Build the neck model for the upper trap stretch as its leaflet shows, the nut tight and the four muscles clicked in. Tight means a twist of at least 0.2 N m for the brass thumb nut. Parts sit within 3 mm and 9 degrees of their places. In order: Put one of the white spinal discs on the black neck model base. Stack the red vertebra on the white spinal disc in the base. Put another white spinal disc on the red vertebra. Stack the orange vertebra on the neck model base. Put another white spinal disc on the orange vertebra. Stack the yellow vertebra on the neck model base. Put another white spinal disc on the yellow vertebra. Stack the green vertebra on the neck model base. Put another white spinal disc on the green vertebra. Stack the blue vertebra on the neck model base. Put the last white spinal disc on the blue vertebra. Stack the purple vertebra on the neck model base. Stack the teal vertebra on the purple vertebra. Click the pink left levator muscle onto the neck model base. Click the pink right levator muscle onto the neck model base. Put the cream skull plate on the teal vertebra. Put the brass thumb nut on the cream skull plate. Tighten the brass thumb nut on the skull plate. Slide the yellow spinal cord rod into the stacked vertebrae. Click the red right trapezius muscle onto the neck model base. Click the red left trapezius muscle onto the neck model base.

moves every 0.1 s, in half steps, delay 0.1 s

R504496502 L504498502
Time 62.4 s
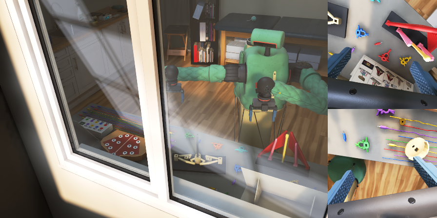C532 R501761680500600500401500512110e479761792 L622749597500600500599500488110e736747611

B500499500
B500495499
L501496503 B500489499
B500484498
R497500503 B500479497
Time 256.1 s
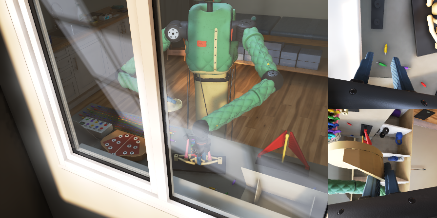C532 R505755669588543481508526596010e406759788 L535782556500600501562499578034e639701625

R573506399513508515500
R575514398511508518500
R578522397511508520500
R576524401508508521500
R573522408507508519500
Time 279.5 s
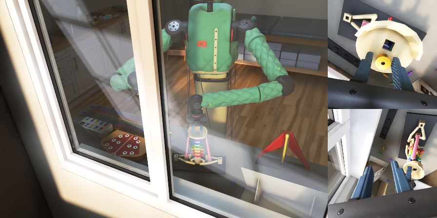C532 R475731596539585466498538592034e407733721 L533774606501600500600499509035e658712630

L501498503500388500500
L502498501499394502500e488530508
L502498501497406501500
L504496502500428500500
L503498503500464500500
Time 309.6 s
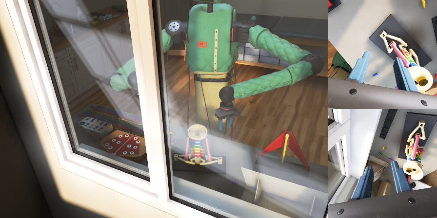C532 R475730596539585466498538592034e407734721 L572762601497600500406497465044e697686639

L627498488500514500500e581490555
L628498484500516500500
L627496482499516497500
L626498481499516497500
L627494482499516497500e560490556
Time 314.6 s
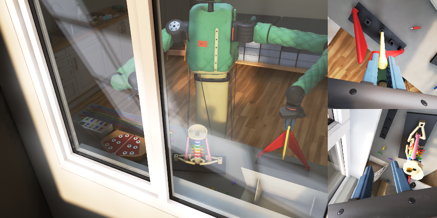C532 R476730596539586466498538592034e407734721 L657760589499600501400499499015e742680680

L472462505
L443442509501504498500
L414430520501508498500
L393424526501510498500
L385420531503510499500e447480434
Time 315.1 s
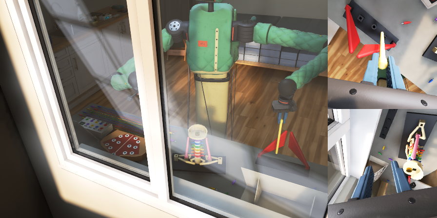C532 R476730596539586466498538592034e407734721 L643748592500600502400500503015e739678675

L388420528503512499500e440476429
L389422526503512499500e437476431
L386420527502510501500e426478426
L385420524500510500500e420476426
L384422522500508500500e414470428
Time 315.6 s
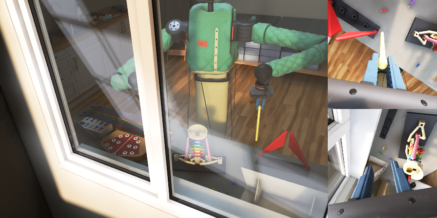C532 R476730596539586466498538592034e407733721 L614728598501600503401501512015e726672660

Re508508488 L379432524500508500500e406472426
L377440523500506500500e403480429
L372450525500504500500e394476429
L368466528e386482432
L366472529499502502500e380486436
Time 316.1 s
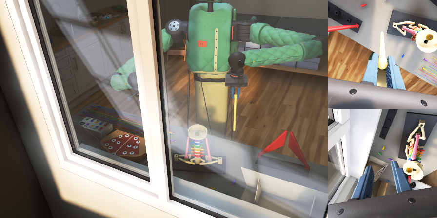C532 R475731596539586466498538592034e407733721 L585714602502600503402501517015e703664643

L368476529e377492441
L369480532e377492448
L375484533e378494455
L386486531497498503500e389496464
L414494529e412500475
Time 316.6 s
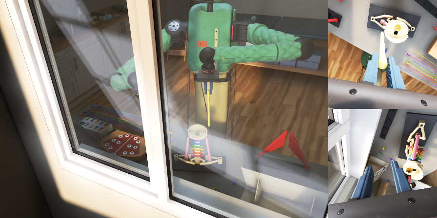C532 R475731596539585466498538592034e407733721 L547708610502600503402501518015e674659630

L444504525
L475508517
L494504508
hold
hold
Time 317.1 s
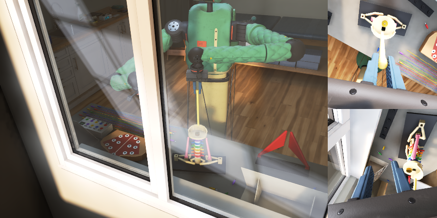C532 R475730596539585466498538592034e407733721 L536710614501600501402500517015e662658626

hold
hold
hold
L505496503
L508496502
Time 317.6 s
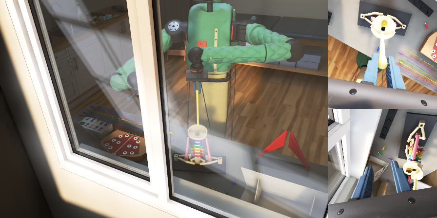C532 R475731596539585466498538592034e407733721 L535710614501600502402500518015e661658626

hold
hold
hold
L497514497
L494530489
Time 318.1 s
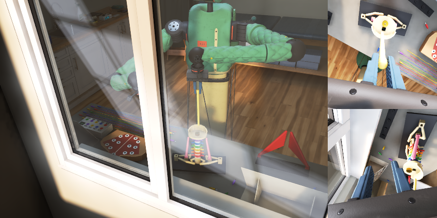C532 R475730596539585466498538592034e407733721 L536710614500600501402500518015e662658626

L495540491501500503500
L500538496
L504534500
L504526502
L503522503e488510497
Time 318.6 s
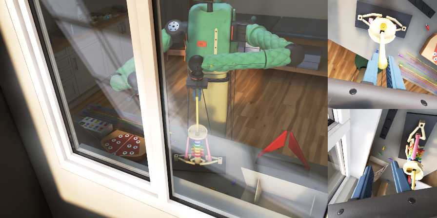C532 R475731596539585466498538592034e407733721 L535720612499600502402499518015e661665626

L503524503e488512497
L501530503
L504542502
L504558502
L504570502
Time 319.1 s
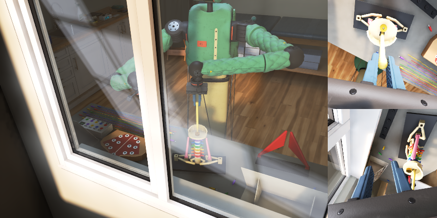C532 R475730596539585466498538592034e407733721 L535729612500600502402499518015e661668625

L503576503
L503578503e484542497
R503496503 L503580503
L503578503
L503580503
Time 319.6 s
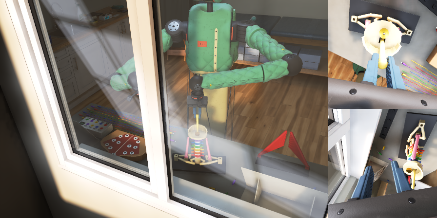C532 R475730596539585466498538592034e407733721 L535748612500600502402499518015e660678625

L503580503
L504572502e480540500
L504564502e482538501
L504544502e487528500
L503530503e487524500
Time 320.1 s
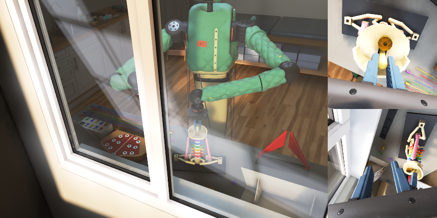C532 R475731596539585466498538592034e407733721 L535770613500600502402499518015e659689625

L503514503
hold
hold
hold
hold
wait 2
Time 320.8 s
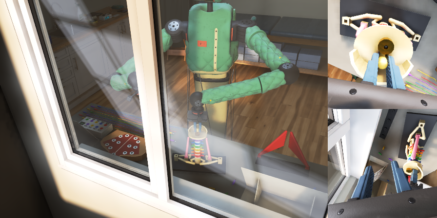C532 R475731596539585466498538592034e407733722 L535773613499600502402499518015e659691626

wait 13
L502498501500500500515
hold
hold
hold
L503494503
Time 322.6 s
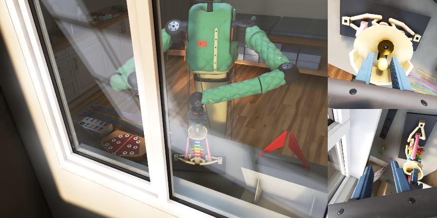C532 R475731596539585466498538592034e407733722 L535773613500600502402499518030e658691626

L503482503
L504470502
L506466501
L512468499
L522472495500498500500
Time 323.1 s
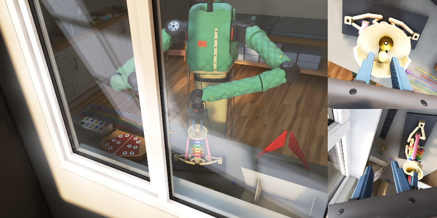C532 R475730596539585466498538592034e407733722 L535768613499600502402499518030e659689626

L532474493501492498500
L544478491502486496500
L553480489501480494508
L569484488501470489500e528484506
L583486487502462486500
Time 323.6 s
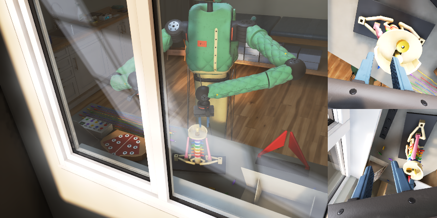C532 R475730596539585466498538592034e407733721 L546763610503600503400503506038e667686627

L601492487502452481500
L614502491499444478500
L618514497496440476500e549498518
L612524501494440475500e541502517
L606534505489438475500e536510517
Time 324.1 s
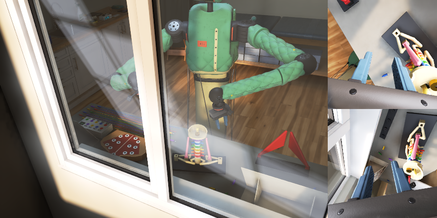C532 R475730596539585466498538592034e407733722 L573764607518598507411519459038e682682632

L605544511485438475500e542514519
L599552515481440478500
L596556516479440479500
L597562509476440480500
L598566503473442481500e532528521
